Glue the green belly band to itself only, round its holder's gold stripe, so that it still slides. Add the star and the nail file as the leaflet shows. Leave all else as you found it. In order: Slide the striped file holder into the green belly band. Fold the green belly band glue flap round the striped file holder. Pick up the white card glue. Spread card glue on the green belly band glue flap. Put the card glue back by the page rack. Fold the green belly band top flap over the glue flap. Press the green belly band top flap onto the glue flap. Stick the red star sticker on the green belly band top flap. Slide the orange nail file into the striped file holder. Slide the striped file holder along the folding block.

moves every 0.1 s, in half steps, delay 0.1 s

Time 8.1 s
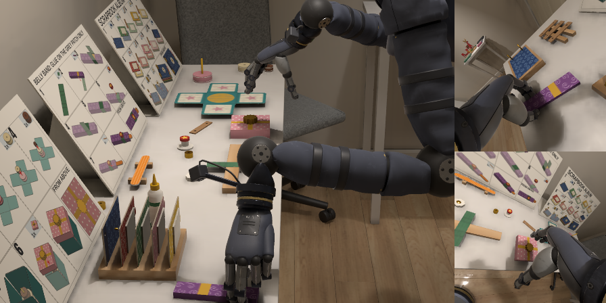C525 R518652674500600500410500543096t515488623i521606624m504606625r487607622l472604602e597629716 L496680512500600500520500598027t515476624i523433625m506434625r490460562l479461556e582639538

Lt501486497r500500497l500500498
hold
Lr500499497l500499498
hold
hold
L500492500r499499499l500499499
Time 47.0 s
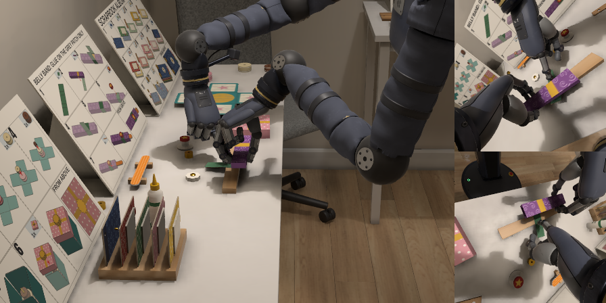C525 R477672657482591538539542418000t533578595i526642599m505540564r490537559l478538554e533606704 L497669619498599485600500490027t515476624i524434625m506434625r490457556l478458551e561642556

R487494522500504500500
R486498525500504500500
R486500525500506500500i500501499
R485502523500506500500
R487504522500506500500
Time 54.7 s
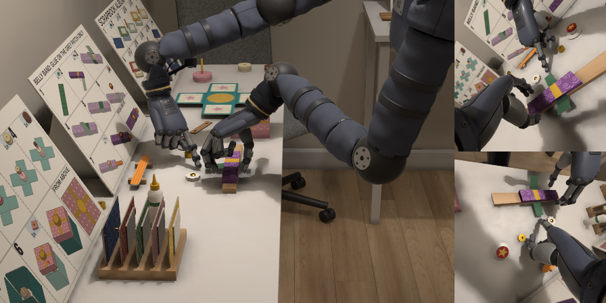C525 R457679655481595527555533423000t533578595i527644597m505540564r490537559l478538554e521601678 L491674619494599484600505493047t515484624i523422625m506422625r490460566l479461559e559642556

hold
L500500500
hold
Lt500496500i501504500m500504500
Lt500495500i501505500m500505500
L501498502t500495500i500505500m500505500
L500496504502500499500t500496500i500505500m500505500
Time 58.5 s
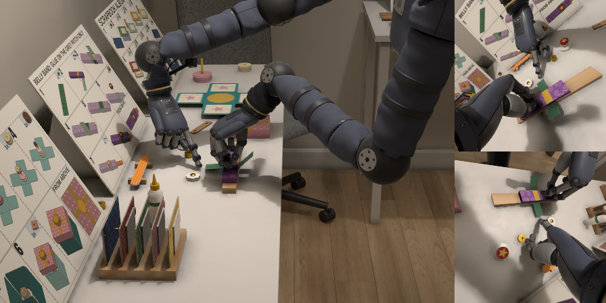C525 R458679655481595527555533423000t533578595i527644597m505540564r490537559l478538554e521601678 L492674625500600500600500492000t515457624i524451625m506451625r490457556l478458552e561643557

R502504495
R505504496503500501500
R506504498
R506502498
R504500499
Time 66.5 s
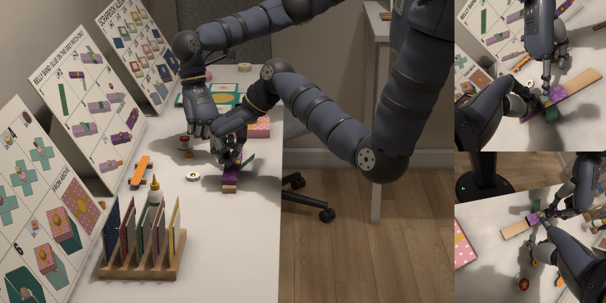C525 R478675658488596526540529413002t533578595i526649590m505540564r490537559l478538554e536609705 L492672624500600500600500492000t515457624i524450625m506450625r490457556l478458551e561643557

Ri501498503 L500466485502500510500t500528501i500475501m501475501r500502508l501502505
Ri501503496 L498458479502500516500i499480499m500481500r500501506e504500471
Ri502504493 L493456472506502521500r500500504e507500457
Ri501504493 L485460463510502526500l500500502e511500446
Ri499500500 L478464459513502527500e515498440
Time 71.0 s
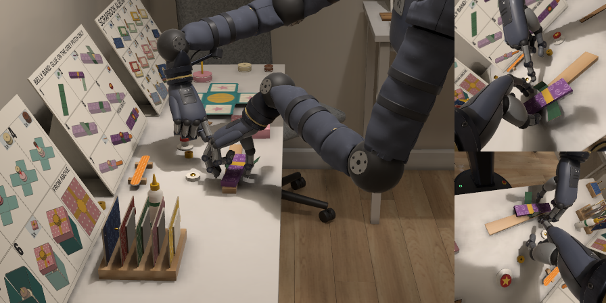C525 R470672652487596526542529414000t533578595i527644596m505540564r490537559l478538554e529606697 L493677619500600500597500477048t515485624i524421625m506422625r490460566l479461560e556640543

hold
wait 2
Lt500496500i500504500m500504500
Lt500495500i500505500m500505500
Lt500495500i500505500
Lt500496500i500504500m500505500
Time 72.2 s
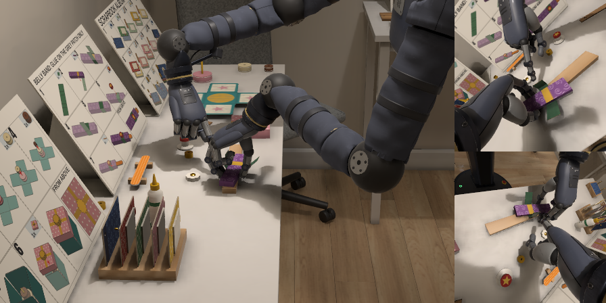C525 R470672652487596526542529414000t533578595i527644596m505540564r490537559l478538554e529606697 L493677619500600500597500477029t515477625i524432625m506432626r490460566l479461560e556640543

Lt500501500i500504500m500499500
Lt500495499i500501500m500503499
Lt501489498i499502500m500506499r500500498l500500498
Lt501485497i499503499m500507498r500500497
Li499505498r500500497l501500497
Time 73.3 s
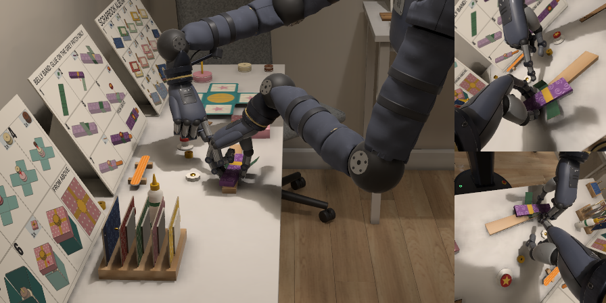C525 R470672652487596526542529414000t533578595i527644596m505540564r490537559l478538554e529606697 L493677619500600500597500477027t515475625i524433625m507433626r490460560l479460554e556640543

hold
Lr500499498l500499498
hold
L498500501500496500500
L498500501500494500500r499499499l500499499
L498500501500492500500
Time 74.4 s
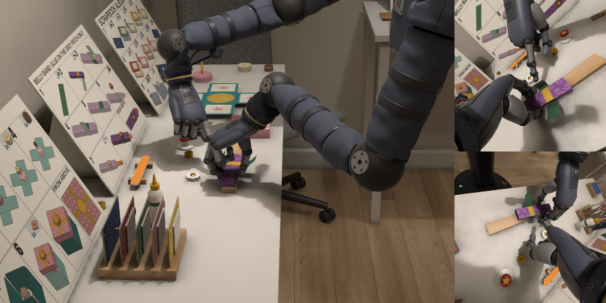C525 R470672652487596526542529414000t533578595i527644596m505540564r490537559l478538554e529606697 L492677619500600499599500487027t515475625i524433625m507433626r490457556l478458551e556640546

L498500501500492500500
L499500498500494500500
L500500500500496500500
hold
L500500500
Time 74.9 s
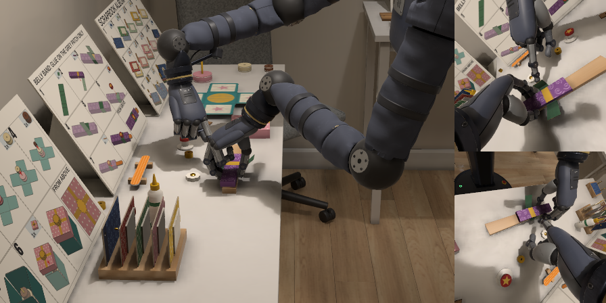C525 R470672652487596526542529414000t533578595i527644596m505540564r490537559l478538554e529606697 L492677619500600499600500492027t515475625i524433625m507433626r490457556l478458550e557641548

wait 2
L499500498
hold
L500500496
hold
L501502497
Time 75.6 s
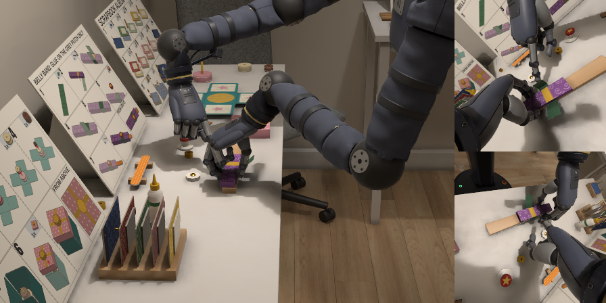C525 R470672652487596526542529414000t533578595i527644596m505540564r490537559l478538554e529606697 L492677619500600499600500492027t515475625i524433625m507433626r490457556l478458550e557641547

Lt502487497m499508497
R503500501 L499504498498500501500
L499506498
R504502500 L500506500497500499500
R506502500497500499500 L500508500497500499500
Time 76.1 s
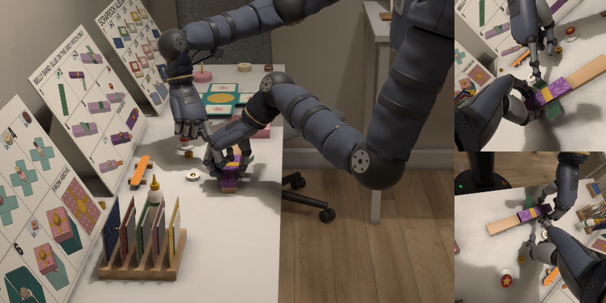C525 R471672652487596526542529414000t533578595i527644596m505540564r490537559l478538554e530607697 L492678618500600498600500492027t516476625i524433625m506433625r490457556l478458550e557641548

R506502500
R506502500497500499500 L502506499
R507504497497498499500
R507504497497498497500
R508504499497500497500
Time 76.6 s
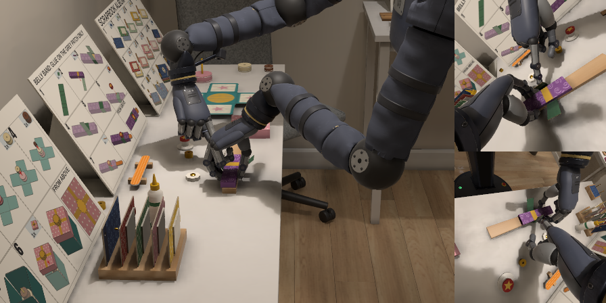C525 R473673651488597523544526414000t533578595i527644596m505540564r490537559l478538554e531608698 L492678618500600497600500492027t516476625i524434625m506433625r490457556l478458550e557641548

R509504501495502498500
R509504501
R507504502497500497500
R506504500495500498500
R506506498
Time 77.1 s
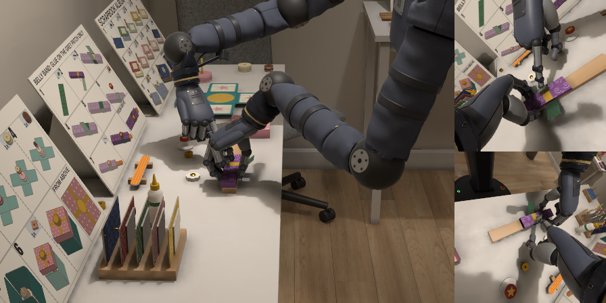C525 R476674651490598519543522413000t533578595i527644596m505540564r490537559l478538554e533609700 L492678618500600497600500492027t516476625i524434625m506433625r490457556l478458550e557641548

R502504499497500499500
hold
Lt500487497i499505499m500506498
hold
R500502500
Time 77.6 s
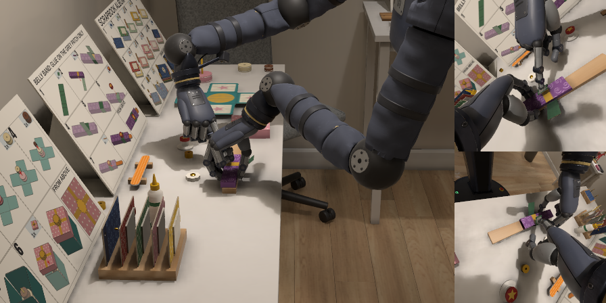C525 R476674651491598518543520412000t533578595i527644596m505540564r490537559l478538554e533609700 L492678618500600497600500492027t516476625i524433625m507433625r490457556l478458550e557641548

R503504501
R503508501497500499500
R503510501495500498500
R503510501495500498500
R503508501497500497500
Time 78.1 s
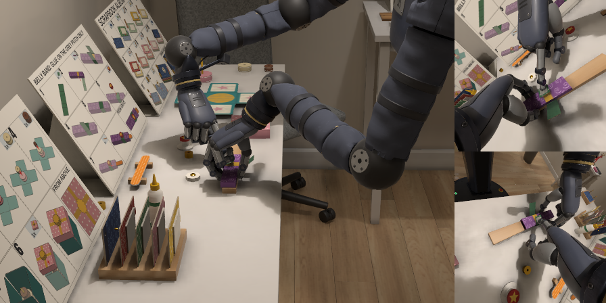C525 R477676651492598515544517412000t533578595i527644596m505540564r490537559l478538554e534610700 L492678618500600497600500492027t516476624i524433625m507433625r490457556l478458550e557641548

R500508500497500497500
R500510500495500498500
R501510502
R501506502i499500501
R499506503i499499502
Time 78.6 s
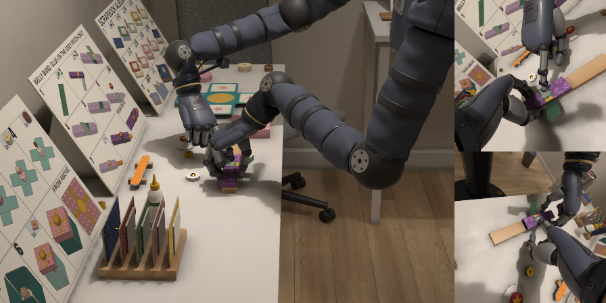C525 R477678651493599513544514411000t533578595i527644596m505540564r490537559l478538554e534611699 L492678618500600497600500492027t516476624i524433625m507433625r490457556l478458550e557641548

R498506505i499498503
R498508505i500497504
Ri500496505
Ri501499501
Ri502502497
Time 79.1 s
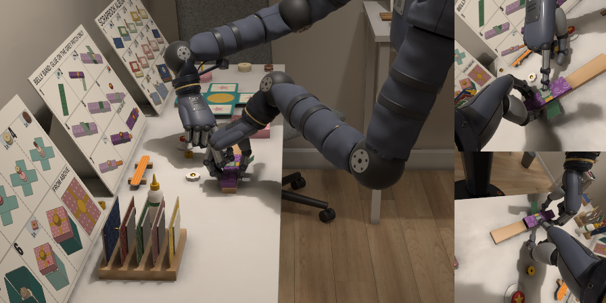C525 R477679652494599512544513411000t533578595i526645595m505540564r490537559l478538554e534611699 L492678618500600498600500492027t516476624i524433625m507433625r490457556l478458550e557641548

Ri503505493
Ri503505493 Lt500490498i499504499m500505499
Ri503504493 L502504499t500497500i500501500m500502500
R499500498500498500500i500501498 L502500499t500501500i500499500m500499500
Ri498495507 Lt500502500i500498500m500498500
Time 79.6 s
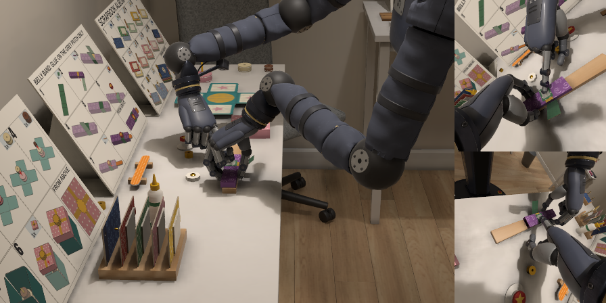C525 R477679652494599512544514411002t533578595i530650587m505540564r490537559l478538554e534611699 L492677618500600497600500492029t516477625i524432625m507432625r490457556l478458550e557641548

Ri497493509 L500500500t500503500i500497500m500497500
Ri498494508 Lt500504500i500496500m500496500
Ri498493509 L500498500t500508500i500491500m500491500r500502504l500501504
Ri498492509 L500496500t500506500i500492500l500501503
Ri498491510 L500494500r500502507l501502505
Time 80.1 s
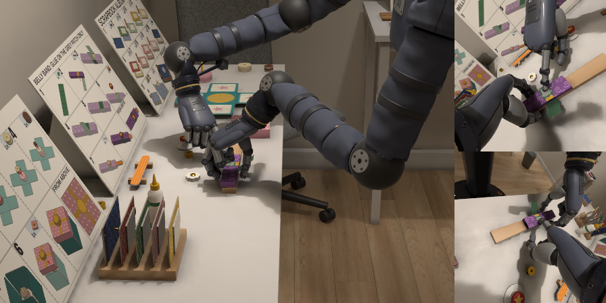C525 R477679652494599511545513411000t533578595i527645595m505540564r490537559l478538554e534611699 L492677618500600497600500492046t516484625i524423625m507423625r490459559l478459553e557641548

R499504503i498490511 L500492500r500500504l500500503
L499488498r500500504l500500503
Ri500492509 L497482499l500500503
Ri500493507 L497478499r500500502l500500502
Ri501498502 L497478499t499500500
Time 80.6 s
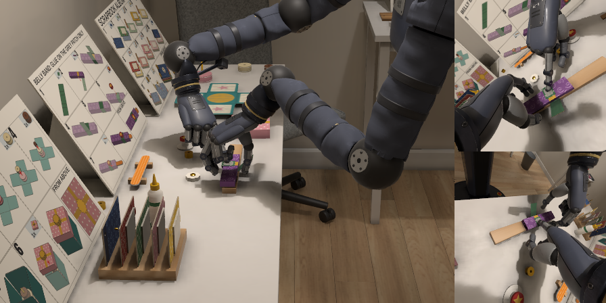C525 R477678652495599510545512411000t533578595i526643599m505540564r490537559l478538554e534611699 L492673618500600497600500492049t516485625i524422625m507422625r490459564l478460558e556640548

Ri502504495 L499480496r500501501l501500501
Ri502505493 L500482494r500501501
Ri501504493 L500486494
Ri500504493 L500490496l500501501
Ri499505493 L500492496
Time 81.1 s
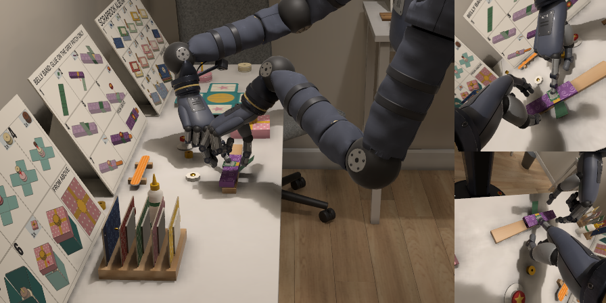C525 R477679652494599512545513411001t533578595i528647592m505540564r490537559l478538554e534611699 L492669617500600497600500492049t515486625i524422625m507422625r490460566l479460559e555640547

Ri499505493
Ri499500499
Ri500495507
hold
Ri501499501
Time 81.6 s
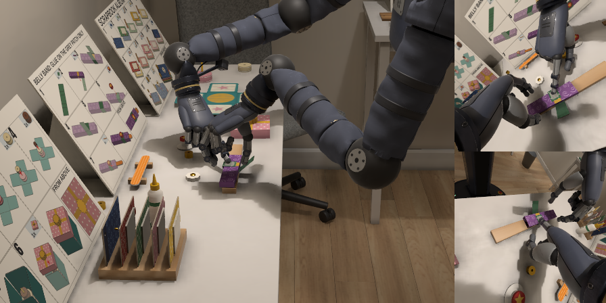C525 R477679652494599512545513411000t533578595i527647593m505540564r490537559l478538554e534611699 L492668616500600497600500492049t515486625i524422625m507422625r490460566l479461560e555640547

Ri501503496
Ri502505493 L497496497
Ri502504493 L493492494e491494493
Ri500501499 L489484487e487492490
Ri499498504 L485476482503500501500e487494488
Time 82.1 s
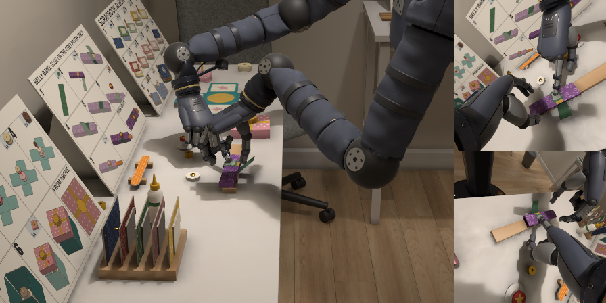C525 R477679652494599512545513411002t533578595i528649589m505540564r490537559l478538554e534611699 L490666615500600497600500492049t515486625i524422625m507422625r490460566l479461560e554639546

Ri499497505 L479468478e486492486
Ri499496505 L473464474503500501500e483490485
L472468472504500500500e485490482
Ri499496504 L473474474506500504500e491492478
Ri498492509 L473478474508500514500
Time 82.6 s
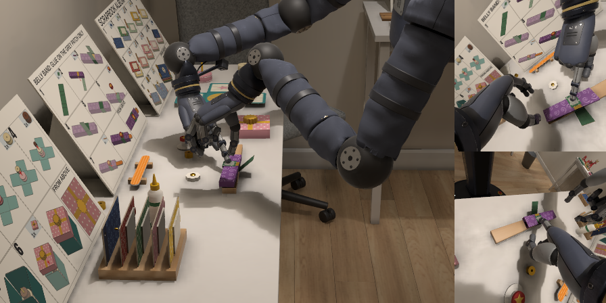C525 R477679652494599512545513411000t533578595i527646593m505540564r490537559l478538554e534611699 L484658608498600501600502492049t515486625i524422625m507422625r490460566l479461560e550637541

Ri498489512 L475482473508502520500
Ri499489512 L475484473511502522500
L473486474511502522500
Ri500491509 L472486477511502523500
Ri500493508 L472488477511500523500
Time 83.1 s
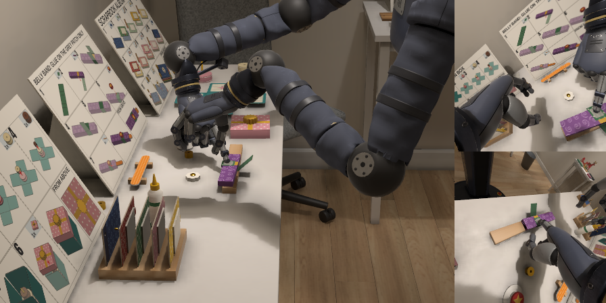C525 R477678652494599511545512411000t533578595i526642599m505540564r490537559l478538554e534611699 L476653602478597511597523491049t515486625i524422625m507422625r490460566l479461560e554636531

Ri500495506 L472488479511500522500
Ri500496504 L473488481511502522500
Ri501499500 L472490479510502524500
Ri501503495 L470490479510502524500
L471492481511502523500
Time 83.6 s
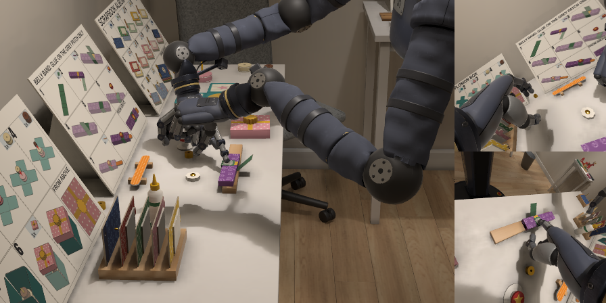C525 R477679652495599511545512411000t533578595i527644596m505540564r490537559l478538554e534611699 L467650596459589520590543493049t515486625i524422625m507422625r490460566l479461560e560635524

Ri501501498 L472494483511502523500
Ri500498502 L472496483511502522500
Ri499496506 L470496484511500522500e516504498
Ri499495507 L471496486511500523500e518510508
Ri499495507 L470498488511502523500e520514518
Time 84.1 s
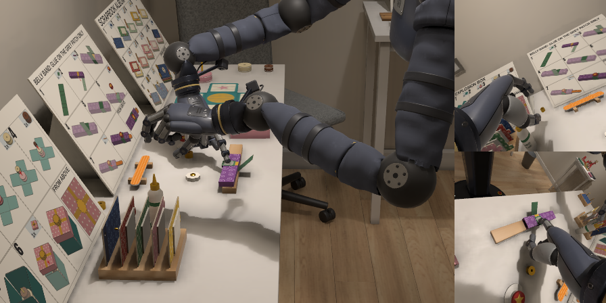C525 R477679652494599511545513411000t533578595i527645595m505540564r490537559l478538554e534611699 L459648592441576529579562497049t515485625i524422625m507422625r490460566l479461560e565637523

Ri499494508 L474500489509502518500e520516524
Ri499493508 L480502493506500515500e517514526
Ri500493508 L487502494504500509500e512510519
Ri501501499 L493502498502500506500e508506514
Ri501505493 Le505504507
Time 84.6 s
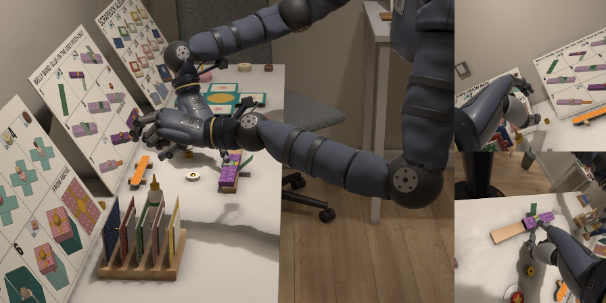C525 R477678652495599511545512411000t533578595i527643598m505540564r490537559l478538554e534611699 L454648590433567533571571500049t515486625i524422625m507422625r490460566l479461560e568639528

Ri501505493 L498502501
Ri501505493
Ri501505493
Ri501504493
Ri500499500
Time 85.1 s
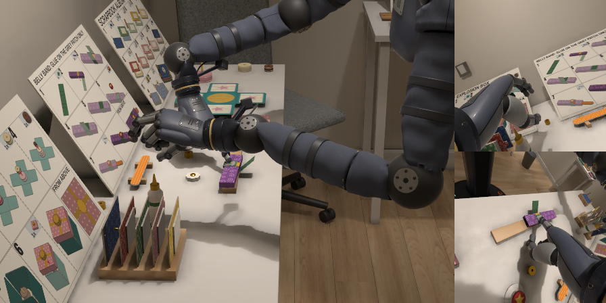C525 R477679652494599512545513411002t533578595i528650588m505540564r490537559l478538554e534611699 L453648591433566533570571500049t515486625i524422625m507422625r490460566l479461560e568640528

Ri499497504
Ri499498503
Ri499500500
Ri500503496
Ri500504493
Ri500504493 L501500502500502500500
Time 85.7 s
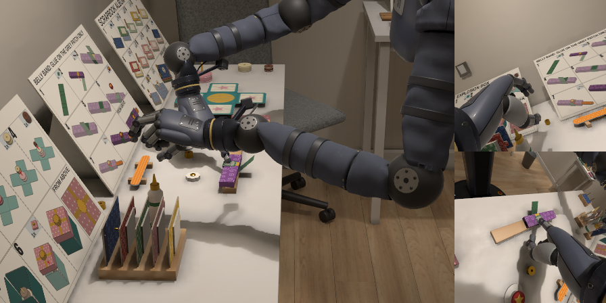C525 R477679652494599512545513411001t533578595i527648591m505540564r490537559l478538554e534611699 L453648591433566533570571500049t515486625i524422625m507422625r490460566l479461560e568640529

Ri500500499 L503498507502504499500
Ri500498503 L507498517504508500500e502502506
Ri500498503 L509496529505512502500e504506511
Ri501500501 L514494540508518503500e504506511
Ri501501499 L520488550511522506500e503504512
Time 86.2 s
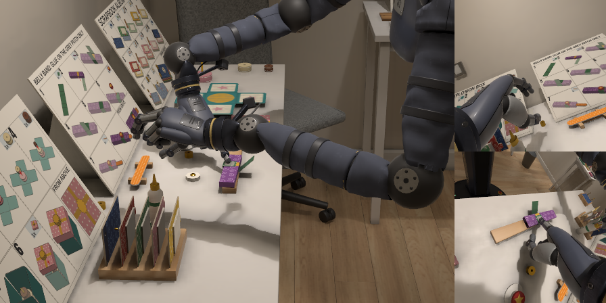C525 R477679652494599512545513411001t533578595i527647592m505540564r490537559l478538554e534611699 L455647596435565540570572497049t515486625i524422625m507422625r490460566l479461560e569640530

Ri502501498 L524482555514524509500e503504514
Ri501498501 L528474560518526512500e505506517
Ri500496504 L532462560524528516500e505506519
Ri498491510 L535450557528526521500e506506521
Ri497492510 L534438549534522525500e505508524
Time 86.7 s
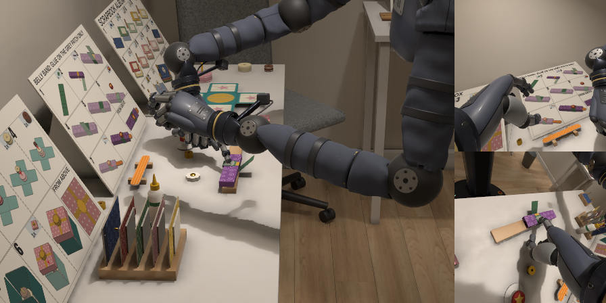C525 R477679652494599512545513411000t533578595i528646592m505540564r490537559l478538554e534611699 L463639612441548565560580494049t515485625i524422625m507422625r490460566l479461560e570642535

Ri497495507 L531424535540516530500e506508526
Ri497495507 L529416519543508533500e505508528
L525414497548498535500e507506528
Ri498494507 L519416473553488535500e505506530
Ri498493508 L513424450556474532500e506506532
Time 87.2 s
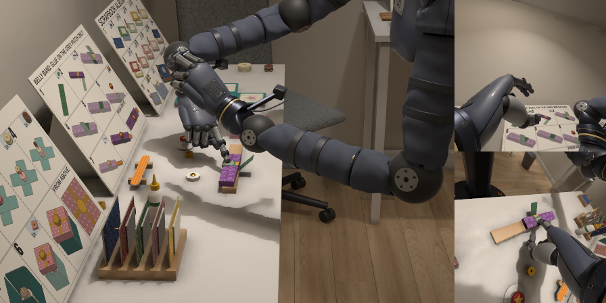C525 R477679652494599511545512411000t533578595i526644596m505540564r490537559l478538554e534611699 L471616617438501579533591525049t515485625i524422625m507422625r490460566l479461560e572644542

Ri499493507 L506440429559464524500e507506534
Ri500497503 L499460421562460514500e501506534
Ri501501499 L490484425563466501500e489502532
Ri501500499 L481508436563472490500e482498531
Ri501501498 L476528445561474485500e478496530
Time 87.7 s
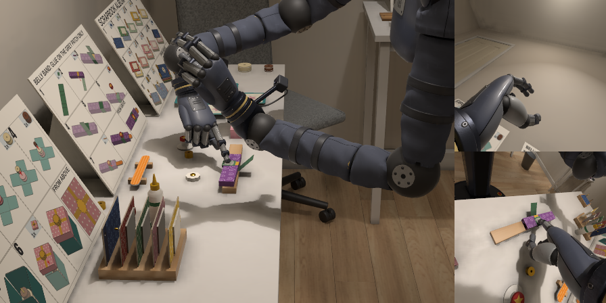C525 R477679652494599511545512411000t533578595i527645595m505540564r490537559l478538554e534611699 L470603597421457543506565576049t515485625i524422625m507422625r490460566l479461560e571645550

Ri500502497 L477544451558474479500e475496529
Ri499498502 L481558458554472472500e476496527
Ri498495506 L485568467548472468500e477496524
Ri498491510 L490576476542474464500e480496525
Ri498489512 L498580484535474463500e481494523
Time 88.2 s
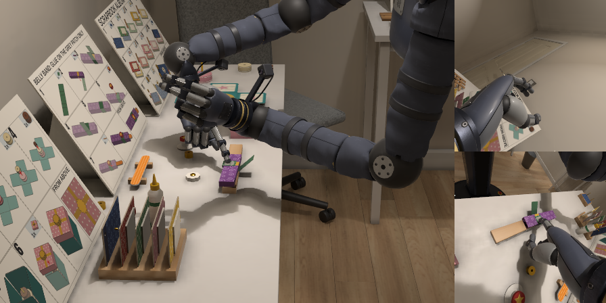C525 R477679652494599511545513411000t533578595i527646594m505540564r490537559l478538554e534611699 L465618583406467500492521598049t515485625i524422625m507422625r490460566l479461560e565644557

L503582490530476460500e482494520
Ri499491510 L507578497527478459500e484494519
L514572503523480461500e486494518
Ri500493508 L517564506518484465500e487494516
Ri500493507 L519558510515486466500e488496513
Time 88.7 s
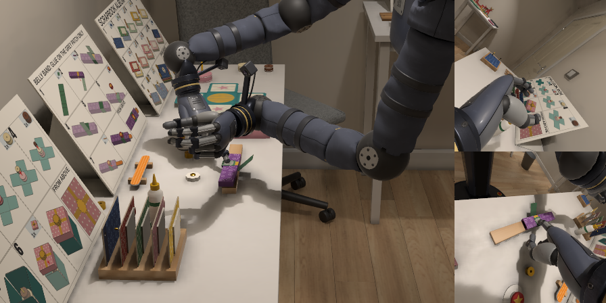C525 R477678652495599510545512411000t533578595i526643598m505540564r490537559l478538554e534611699 L467641581403504476476501597049t515485625i524422625m507422625r490460566l479461560e561642562

Ri500495505 L516548509512488470500e490496513
Ri501499500 L516538509508492476500e491496510
Ri501500499 L514528508505494481500e494498507
Ri501500499 L510518505503496486500e496498506
Ri500498502 L505510502503498492500e497498503
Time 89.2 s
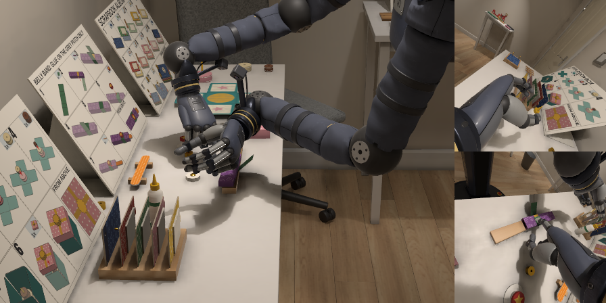C525 R477679652494599511545512411000t533578595i527645595m505540564r490537559l478538554e534611699 L472652583409529469467500595049t515485625i524422625m507422625r490460566l479461560e559641564

Ri499497504 L503504501
Ri499495506
Ri499494508
hold
Ri499494508
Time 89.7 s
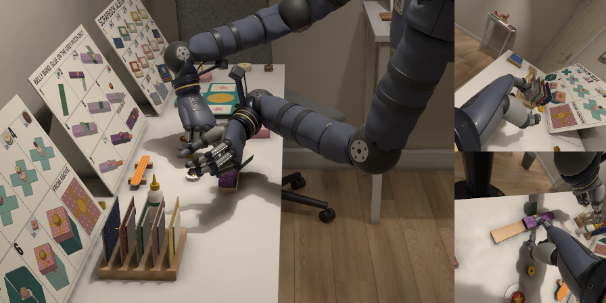C525 R477679652494599511545512411000t533578595i527644596m505540564r490537559l478538554e534611699 L473653583410531469467500594049t515485625i524422625m507422625r490460566l479461560e559641564

Ri500493508 L500504500500498500500
Ri500497503 L499512498e490498497
Ri501504495 L495520498e488498496
Ri502505493 L492528497500498500500e485496495
Ri502505493 L488538496e478492498
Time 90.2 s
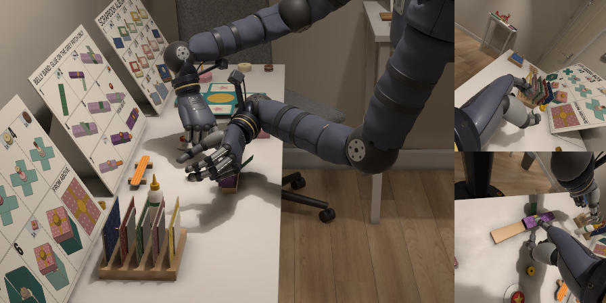C525 R477679652495599511545512411000t533578595i527646594m505540564r490537559l478538554e534611699 L472657583411531467465500594049t515485625i524422625m507422625r490460566l479461560e557641564

Ri501504493 L484542493500496500500e472488500
Ri500504493 L480538493499496498500e469486504
Ri500504493 L477534492499496498500e468486506
Ri499504493 L475528491e473486508
Ri499501498 L474522489502498499500e474486506
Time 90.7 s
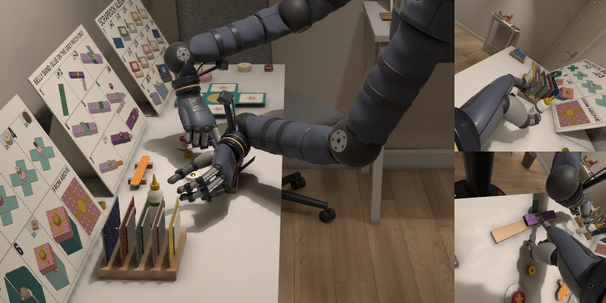C525 R477679652494599512545513412002t533578595i527650589m505540564r490537559l478538554e534611699 L466667580412530464462501593049t515485625i524422625m507422625r490460566l479461560e549637565

Ri500498503 L469516486e468482502
Ri500497504 L466514485e465480499
L467510487e468480500
Ri501501499 L472506489e475486503
Ri502504495 L479502491
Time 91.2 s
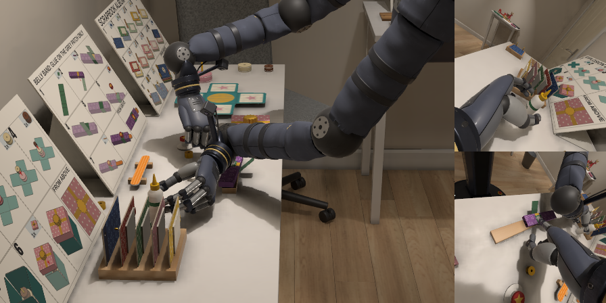C525 R477679652494599512545513411000t533578595i527647593m505540564r490537559l478538554e534611699 L458671577412531464462500592049t515485625i524422625m507422625r490460566l479461560e541632565

Ri502504493 L489500494
Ri501502496 L495500498
Ri499495506
Ri498494509
Ri498495508
